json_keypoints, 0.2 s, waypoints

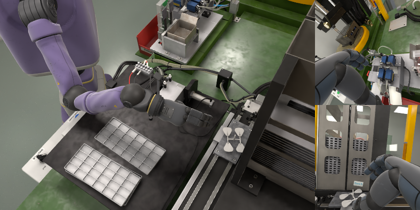R 480 -717 170, 78 -7 -63, 32 -82 48, 57, tips 17 4 106, 26 76 107, 7 76 107. L 509 -7 241, 0 0 -100, -100 0 0, 83, tips 17 11 104, 26 -92 107, 7 -92 107. Camera 325 -1131 875, 5 56 -82, 98 -20 -7
{"right": {"points": [387.1, -708.7, 245.3, 468.2, -685.3, 151.7, 492.7, -748.3, 188.9], "thumb": [16.8, 3.5, 106.0], "index": [26.3, 76.2, 106.6], "middle": [7.2, 76.2, 106.6]}, "left": {"points": [509.0, -6.9, 361.3, 457.4, -6.7, 241.4, 560.0, -6.6, 241.2], "thumb": [16.8, 10.8, 104.2], "index": [26.3, -91.8, 106.6], "middle": [7.2, -91.8, 106.6]}}

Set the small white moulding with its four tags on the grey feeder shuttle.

{"done": true}
